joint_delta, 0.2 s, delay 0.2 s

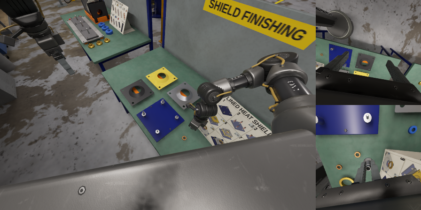R joints 77 41 -117 129 -67 -29 -46, 328 -269 126, 0 0 -100, 64 -77 0, 15. L joints 129 26 -133 87 -70 36 84, 577 301 463, 0 0 -100, 86 50 0, 110. Torso joints 942. Base. Head -10 58. Camera 118 -12 773, 52 -9 -85, -17 -98 0

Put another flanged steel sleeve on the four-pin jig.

R524408551333497608441485 B500500500
